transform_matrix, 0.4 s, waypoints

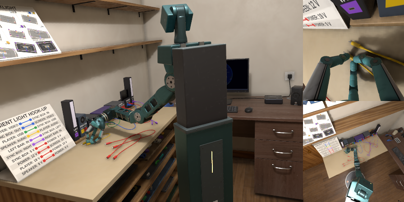R 500 405 835, -19 57 -80, 26 -76 -60, 8, tips 0 -20 153, 7 4 149, -8 5 149. Base. Camera -993 588 1426, 90 -37 -25, -40 -91 -9
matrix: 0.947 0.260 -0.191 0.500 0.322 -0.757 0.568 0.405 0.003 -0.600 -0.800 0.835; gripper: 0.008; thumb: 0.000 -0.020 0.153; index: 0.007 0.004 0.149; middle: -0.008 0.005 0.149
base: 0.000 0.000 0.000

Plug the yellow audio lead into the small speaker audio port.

matrix: 0.947 0.260 -0.191 0.500 0.322 -0.757 0.569 0.405 0.003 -0.600 -0.800 0.835; gripper: 0.000; index: 0.001 0.001 0.146; middle: -0.003 0.002 0.147
